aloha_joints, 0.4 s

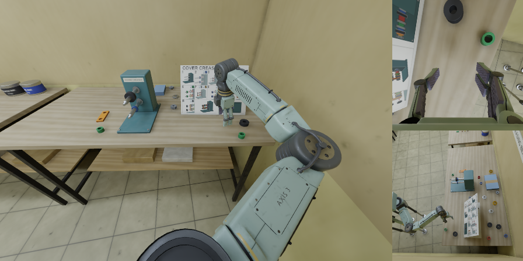R joints 68 100 -74 85 88 -101 -77, 758 -268 94, 14 -15 -98, -99 -8 -13, 78. Torso joints 587. Base. Head -12 40. Camera 239 -17 476, 75 -15 -64, -20 -98 0
[1.191, 1.747, -1.295, 1.491, 1.533, -1.770, -1.344, 0.65, 0.587, 0.000, 0.000, 0.000, -0.202, 0.700]

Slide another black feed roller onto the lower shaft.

[1.131, 1.724, -1.335, 1.103, 1.549, -1.815, -1.538, 0.63, 0.586, 0.000, 0.000, 0.000, -0.201, 0.700]
